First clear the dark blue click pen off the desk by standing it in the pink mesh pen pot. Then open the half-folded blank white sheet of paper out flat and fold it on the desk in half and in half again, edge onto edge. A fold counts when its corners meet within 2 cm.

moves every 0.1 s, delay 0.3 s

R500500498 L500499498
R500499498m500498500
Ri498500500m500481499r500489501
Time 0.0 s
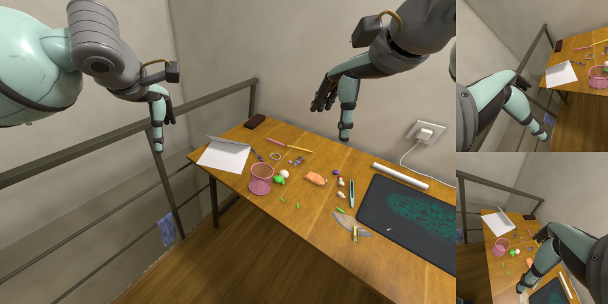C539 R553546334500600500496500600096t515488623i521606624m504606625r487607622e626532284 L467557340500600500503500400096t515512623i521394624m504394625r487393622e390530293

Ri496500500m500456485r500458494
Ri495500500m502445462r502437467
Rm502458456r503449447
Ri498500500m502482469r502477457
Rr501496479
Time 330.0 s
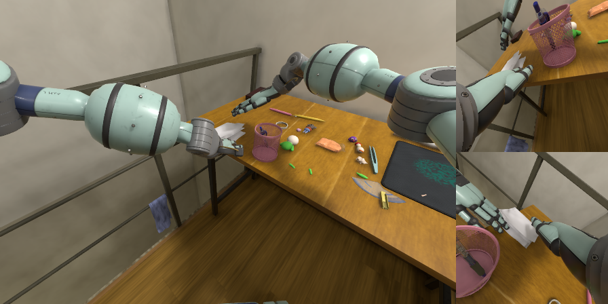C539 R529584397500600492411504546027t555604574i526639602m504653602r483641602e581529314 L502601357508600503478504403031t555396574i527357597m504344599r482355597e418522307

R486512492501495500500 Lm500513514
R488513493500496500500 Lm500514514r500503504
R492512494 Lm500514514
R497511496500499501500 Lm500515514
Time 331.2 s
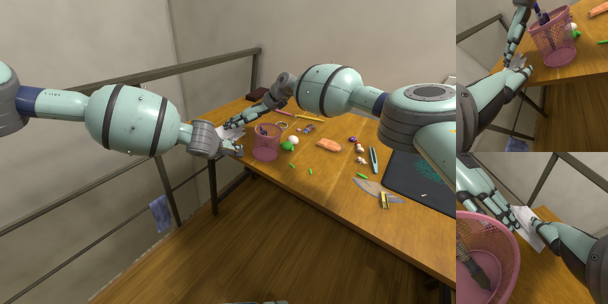C538 R522596394499600493408502539027t555604574i526639602m504653602r483641602e580536315 L502601358508600504478506403030t555396574i527357597m504345600r482356598e418523307

R501507497 Lm499517516
R500506498
R500504498
Lr500501501
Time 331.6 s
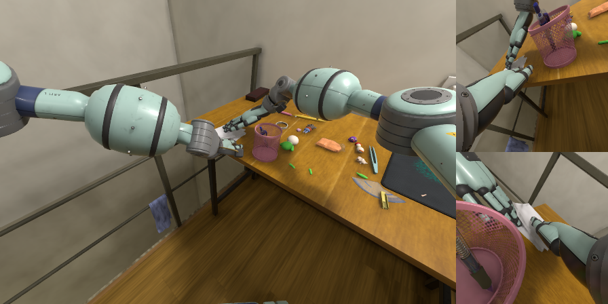C539 R522599393499600493408501539027t555604574i526639602m504653602r483641602e581537315 L502601358508600504478506403030t555396574i527357597m505346601r482356598e418523307

hold
R500502497 Lm500518517
Lr500501501
hold
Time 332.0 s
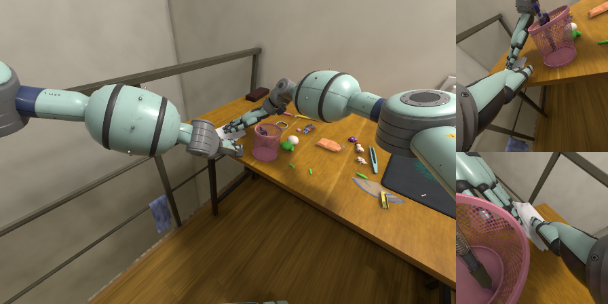C538 R522600394498600494408500539027t555604574i526639602m504654601r484642601e581538315 L502601358508600504478506403030t555396574i527357597m504345601r482356598e418523308

Lm499519517
hold
Lr501500500
R500501498 Lr500499500
Lm500520517
R499500498
R499499499 Lr500500499
R498499500 Lm499520518
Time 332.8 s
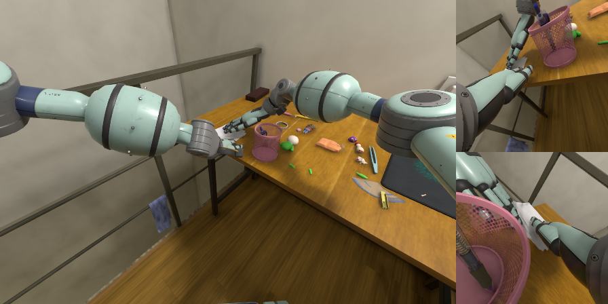C538 R522600394498600494408500539027t555604574i526639602m504654601r484642601e581538315 L502601358508600504478506403030t555396574i527357597m504346601r482355598e418523307

R498500500 Lr500500499
R498500499
R498500500
R498501500 L499510495
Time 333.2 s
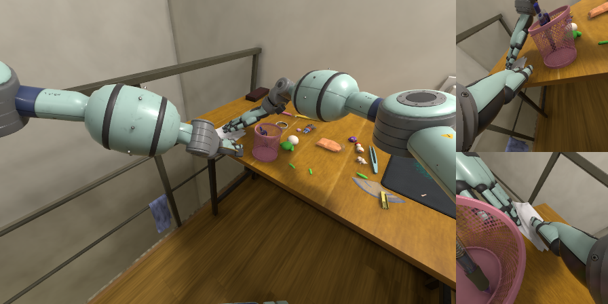C538 R521599394498600493408501539027t555604574i526639602m504653602r484641602e579538316 L502601358508600504478506403030t555396574i527357597m504346601r482355597e418523307

R497501500 Lm500521518
hold
R499501499 Lm500521519
R499501499
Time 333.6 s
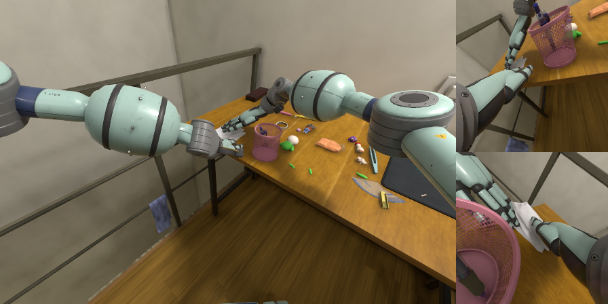C538 R520599395498600493408501539027t555604574i526639602m504653602r484641602e577539316 L502601358508600504478506403030t555396574i527357597m504346601r482355597e418523308

Lm499521519
hold
hold
Lm500521518
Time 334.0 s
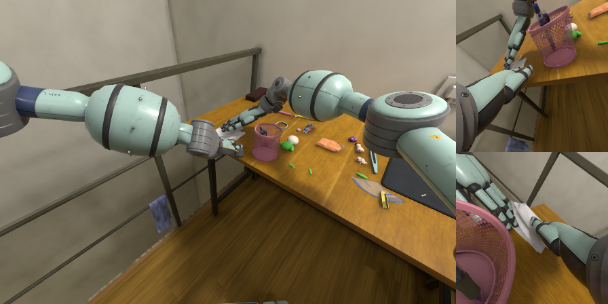C538 R520599396498600493408501539027t555604574i526639602m505653602r484641602e576539317 L502601358508600504478506403030t555396574i527357597m504346601r482355597e418523308

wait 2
R500499497 Lm500522518
R500498497
R500496497
R500494497
R501492497
R501490497
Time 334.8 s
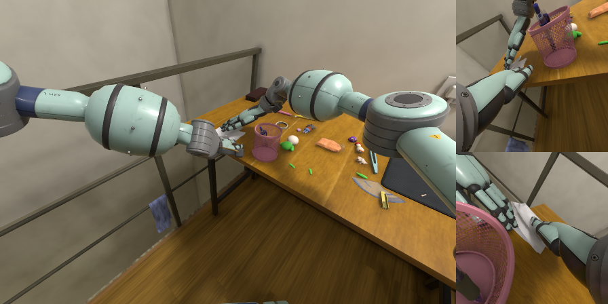C538 R520599396498600493408501539027t555604574i526639602m505653602r483641602e576539316 L502601358508600504478506403030t555396574i527357597m504346602r482355597e418523307

R501488497
R501491497 Lm500521518
hold
hold
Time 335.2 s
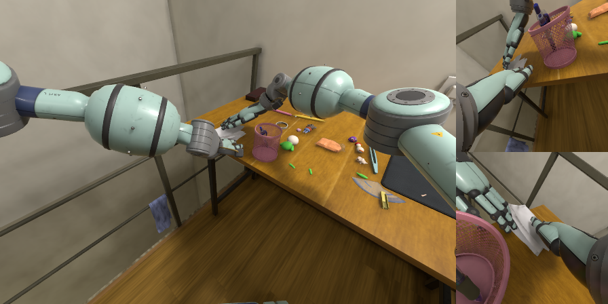C539 R520596396499600493408501539027t555604574i526639602m504653602r483641602e576536316 L502601358508600504478506403030t555396574i527357597m504347602r482355597e418523307

L500500499500500500500
hold
hold
L499505497m499511509
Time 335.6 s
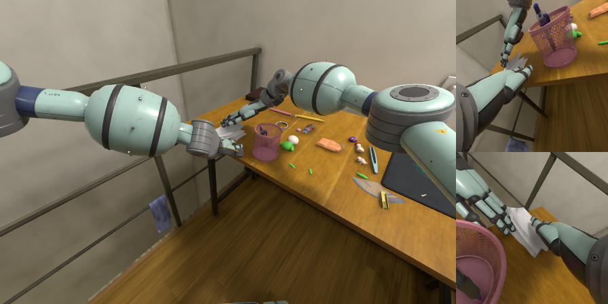C539 R520594396499600493408501539027t555604574i526639602m504653602r483641602e576536316 L502601358509600505478507403029t555396574i527357597m505347603r482355597e418523307

Lm499509507
Lm499507506
R500501497 L498510496493500501500m499505505
R500503497 L497517493488500503500m499504503
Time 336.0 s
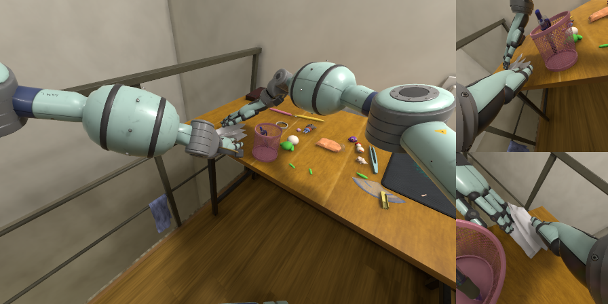C539 R520594396499600493408502539027t555604574i526639602m504653602r483641602e576536316 L502600358509599508478510403026t555396574i527357597m505355610r482355597e418523307

R500501497 L497520493487500503500m499507507
R501495497 L497518495m498509509
R504488499500501499500 Lm498512513
R507483501500503499500 Lm498515515r500502503
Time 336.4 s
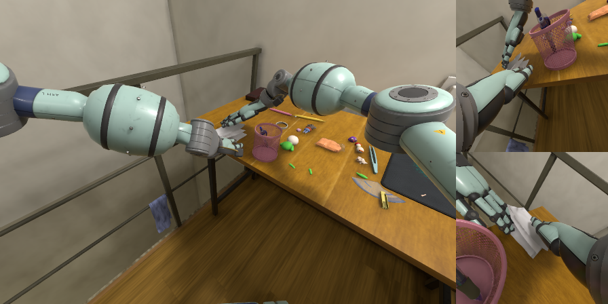C538 R520595396499600493408501539027t555604574i526639602m504653602r483641602e576537317 L502601358508600503477505403030t555396574i527357597m505345600r482355597e419523308

R511481502500505499500 Lm498515516
R515480503500506499500 Lm498516517r500503504
R515482503499506499500 Lr500504505
R511487502499505500500 Lm498518518
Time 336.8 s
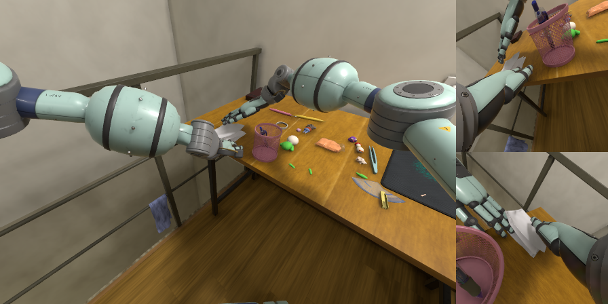C538 R522589397499600493409502541027t555604574i526639602m504653602r483641602e577533316 L502602357508600503477505403032t555396574i527357597m505343597r483353595e418523308

R506493500 Lm497519519r500504505
Lm497520519r500505506
hold
R500501498500500499500 Lm497521519
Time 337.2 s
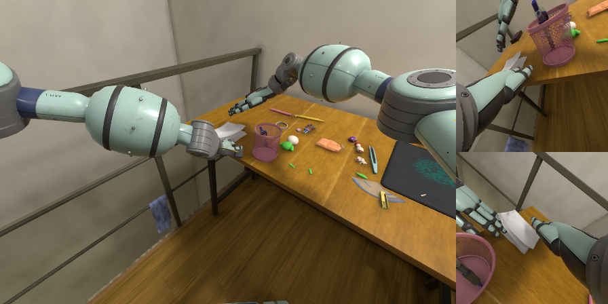C538 R527583399499600492412503548027t555604574i526639602m504653602r483641602e578530315 L502602357508600503477505403031t555396574i527357597m505343598r482353595e418523308

Lm497521519r500505505
Lm497521519
hold
Lm496522519
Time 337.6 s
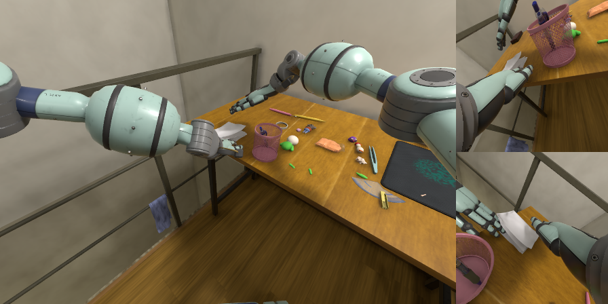C538 R527582399500600492412504548027t555604574i526639602m504653602r483641602e578530315 L502602358508600503477505403031t555396574i527357597m505344599r482354597e418523308

L497514494490499502500m496522520
R499502497 Lr500504505
R497504496 L497515494
R493509495500499501500 Lm496523521
R489512494501498501500 Lm496524521
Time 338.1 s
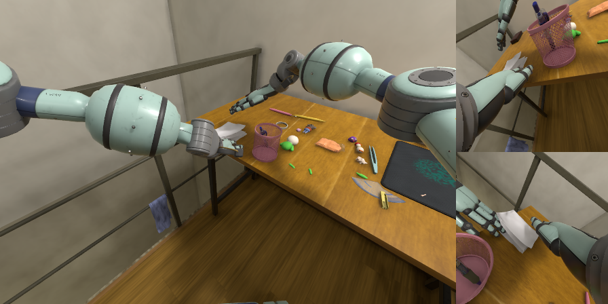C538 R527582399500600492412504548027t555604574i526639602m504653602r483641602e578530315 L502601358508600503477505403031t555396574i527357597m505344599r482355597e418523308

R487515493 Lm496525522r501505506
R488515494501499500500 Lm497526522
R491515495500499500500
R494513496500499501500 Lm496526522r501505505
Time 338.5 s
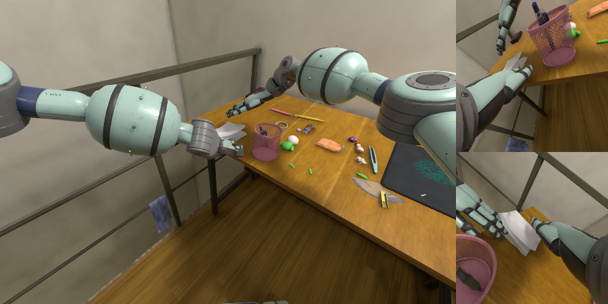C538 R523587397499600493411502546027t555604574i526639602m504653602r483641602e578531315 L502601358508600503477505403031t555396574i527357597m505345599r482355597e418523308

R497512497 Lm496527522r501504504
R500511498 Lm496527522r501505504
R501510498
R501508497 Lm496527523r502504504
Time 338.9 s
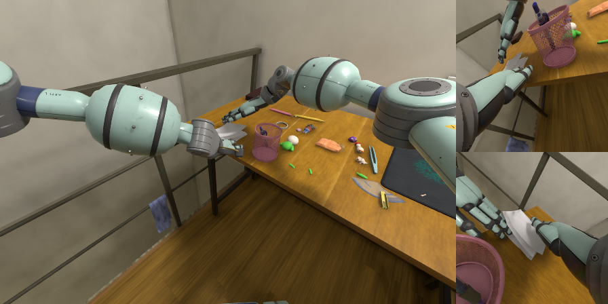C538 R520592396498600493411501545027t555604574i526639602m504653602r483641602e578534316 L502601358508600503477505403030t555396574i527357597m505345600r482355598e418523308

R501507496 Lm496528523
R501506496
R501507497 Lr501503503
R501507497
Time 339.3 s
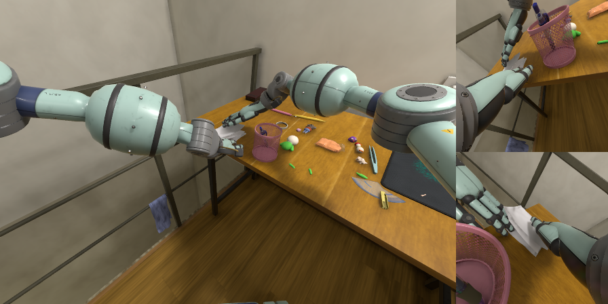C538 R520596396498600493411501545027t555604574i526639602m504653602r483641602e578536316 L502601358508600504477505403030t555396574i527357597m505345601r482356598e418523308

R502506496 Lm496529523
R502505496 Lr501502503
R502503496
R502502496 Lm496530523
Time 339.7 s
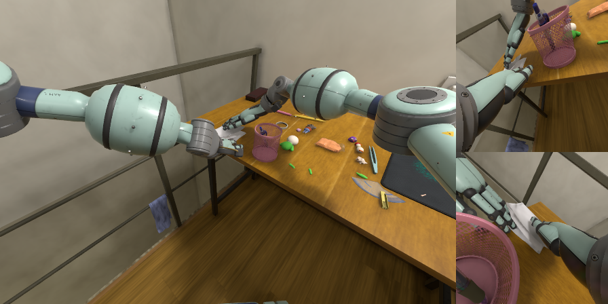C538 R521598395498600493411501545027t555604574i526639602m504653602r483641602e580537316 L502601358508600504477505403030t555396574i527357597m505345601r482356598e418523308

R502501496 Lr501502502
R502501496
R502501495
R502501495 Lr501501501
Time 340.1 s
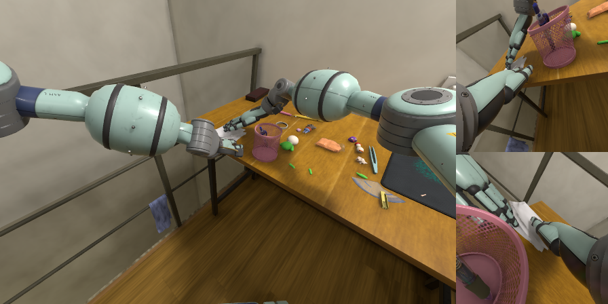C538 R522599394498600494411501545027t555604574i526639602m504653602r483641602e581537315 L502601358508600504477505403030t555396574i527357597m505346601r482356599e418523308

R502500496
R502500496
Lr501500501
R501501497
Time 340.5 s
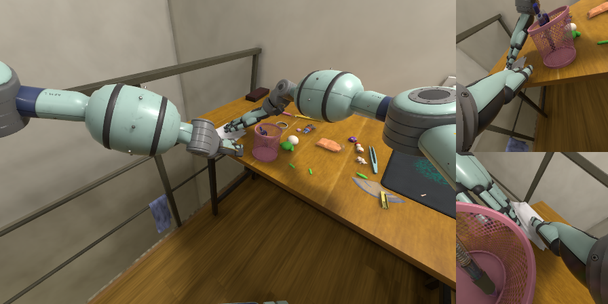C538 R522599393498600494411501546027t555604574i526639602m504654601r483641601e583536315 L502601358508600504477505403030t555396574i527357597m504346601r482356599e418523308

R501501498 Lr501500500
hold
Lr501501500
Lr501501501
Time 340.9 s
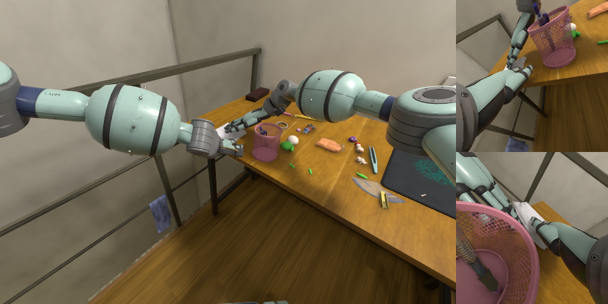C538 R523599393498600494411501546027t555604574i526639602m504654601r483642601e584536314 L502601358508600504477505403030t555396574i527357597m504346601r483355598e418523308

Lr501501500
Lr501501500
Lr500501499
Lr500501498
R500499499 L497516494r500500497
R500498499 L497515494r500498493
R500495499 L496514494r500498496
R500493499 L496513494r500500501
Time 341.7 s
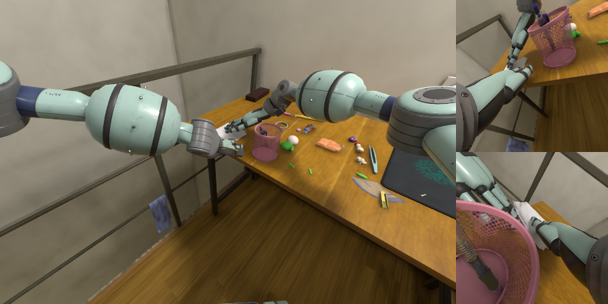C538 R523599393498600494411501545027t555604574i526639602m504654601r483641601e584536314 L502601358508600504477505403030t555396574i527357597m504346601r483356599e418523308

R501490499 Lr500501504
R502489500
R503486502500501499500 Lr500501503
R503484504 Lr499500500
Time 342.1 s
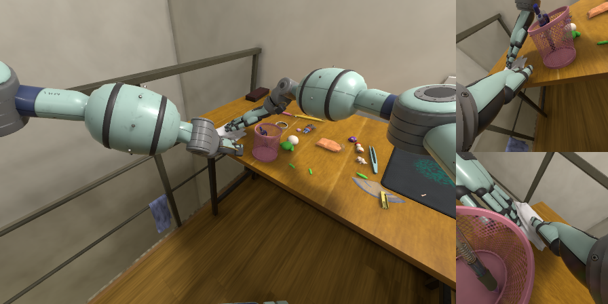C538 R523597393498600493411501545027t555604574i526639602m504653602r483641602e584535314 L502601358508600503477505403030t555396574i527357597m504346601r483355595e418522307

R503486503500501499500
R501493501
R501498499
hold
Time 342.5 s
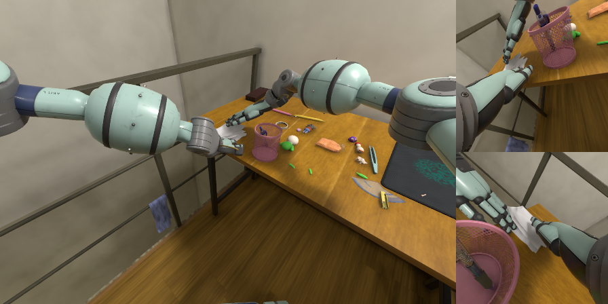C538 R524591394499600493411502546027t555604574i526639602m504653602r483641602e583532314 L502601358508600503477504403030t555396574i527357597m504346601r482356598e418522307

R500500498 L500500500500500500500
hold
Lm499523516
Lm500514510
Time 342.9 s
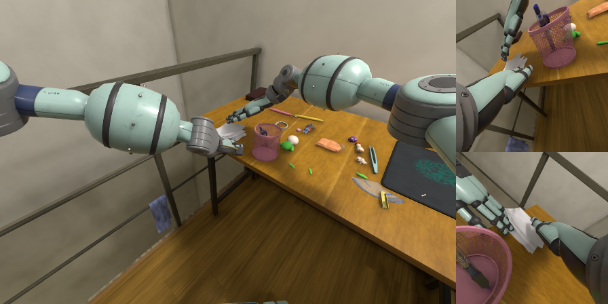C538 R524590395499600493411502546027t555604574i526639602m504653602r483641602e583532314 L502601358508600503477505403029t555396574i527357597m504347602r482355597e418522307

L498508496m500512509
Lm501511508
L498509496494499501500
R500503497 L497516494490499502500m501510507
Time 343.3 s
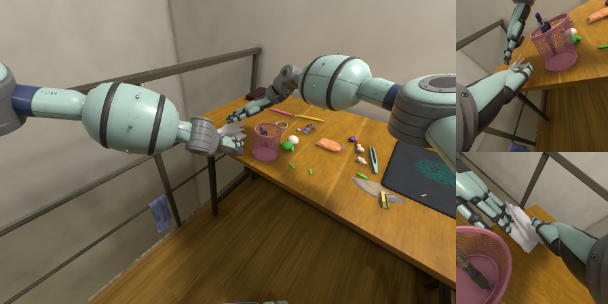C538 R524590395499600493412502547027t555604574i526639602m504653602r483641602e583532314 L502599359509599507476509403024t555396574i527357597m502358613r482355597e418522307

R500504497499500500500 L496522491486498503500m501509506
R502497501 L495523492m501510507
R504488506499501500500 L496521495489499502500m500513511
R506483508 L497518497490500502500m499515514
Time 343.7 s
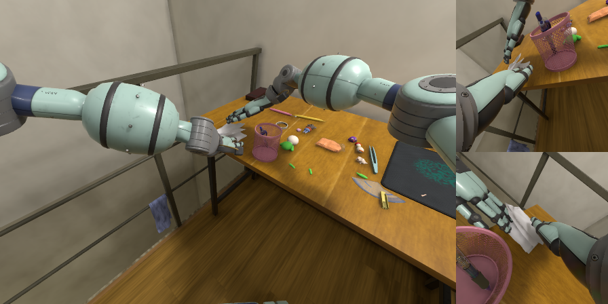C538 R524591394499600493411502546027t555604574i526639602m504653602r483641602e583532315 L502599358508600504477506403027t555396574i527357597m504353608r482355597e418522308

R507484507500501499500 Lm498516515
R506487505500501499500 Lm498516516
R504491503 Lm498516516r501500501
hold
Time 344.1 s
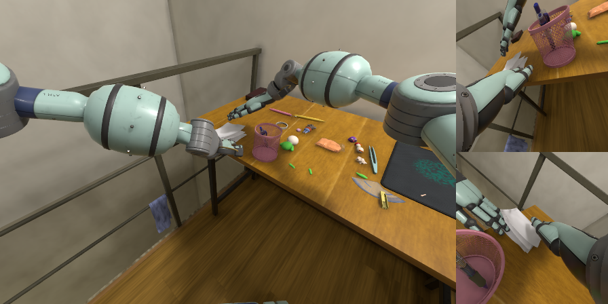C538 R526586397499600492412503547027t555604574i526639602m504653602r483641602e580531315 L502601357508600503478504403030t555396574i527357597m506345599r482355597e418523308

Lr501501502
Lm497517518
Lm497518518r501503503
Lm497520520
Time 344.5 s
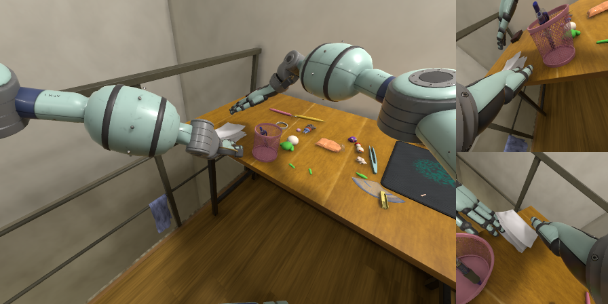C538 R527582399500600492412503548027t555604574i526639602m504653602r483641602e578530315 L502601357508600502478504403031t555396574i527357597m506344598r482353596e418523308

Lr501503504
Lm496520520r501503504
Lm496522521
R501501499
Lm496522520r501503503
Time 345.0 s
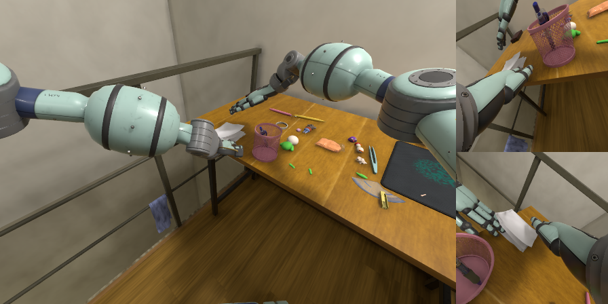C538 R527582399500600492412503548027t555604574i526639602m504653602r483641602e578530315 L502601357508600502478504403031t555396574i527357597m505344599r482354596e418523308

Lm496522520r501503503
Lm496523520
hold
hold
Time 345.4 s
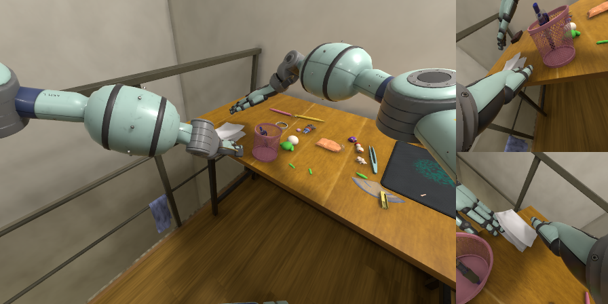C538 R527582399500600492412503548027t555604574i526639602m504653602r483641602e578530316 L502601357508600503478505403031t555396574i527357597m505345600r482355597e418523308

Ri498495505r499504495 Lm496522519
Ri497496504 Lm496523519
Ri497496504 Lm496523520r502502502
Ri499496504 Lm496524520
Ri499495504
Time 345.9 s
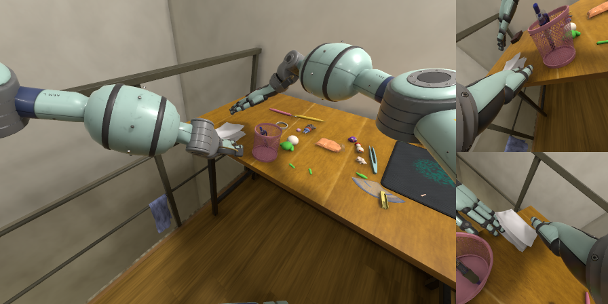C538 R527582399500600492412503548025t555604574i524635606m504653602r482644598e578530316 L502601357508600503478505403030t555396574i527357597m505345600r482355598e418523308

Ri500493505 Lm496524521
Ri500494504 Lm496525521
Ri500495504
Ri499495504 Lm495525521
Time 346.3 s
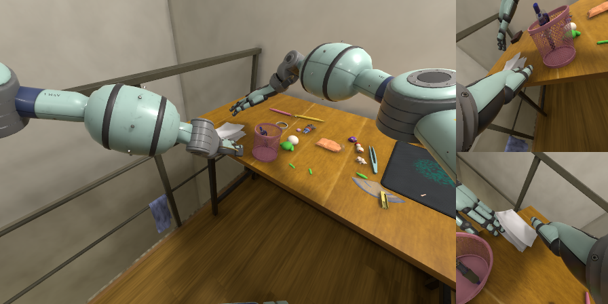C538 R527582399500600492412503548022t555604574i523629611m504653602r482645597e578530315 L502601357508600503477504403030t555396574i527357597m505345600r482356598e418523308

Ri499495503 Lm495526522
Ri499493504
Ri500494504 Lm495527522r502501502
R501501498i500495503
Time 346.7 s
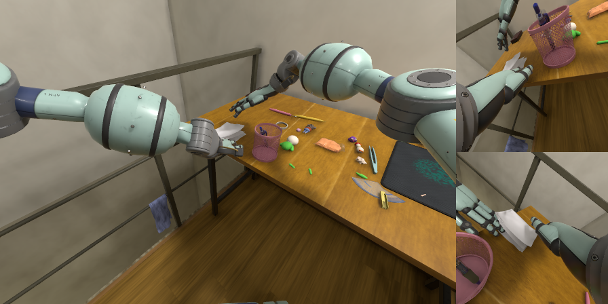C538 R527582399500600492412503548019t555604574i522623616m504653602r482645597e578530315 L502601357508600503477504403030t555396574i527357597m505345600r482356598e418523308

R502503498501500501500i500495503 Lm496527523
R505504497502498503500i499490504 Lm495528523
R509507496505496505500i499491504
R513510496507495507500
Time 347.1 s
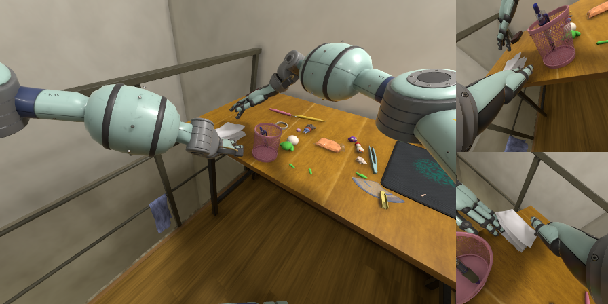C538 R528583399499600493412503548015t555604574i522614621m504653602r482645597e578530315 L502601357508600503477504403030t555396574i527357597m505345600r482355598e418523308

R514511496507495508500 Lr502501501
R514510497507495508500i500499500
R510508497506496506500 Lm496529523
R507506498504497504500 Lr501501500
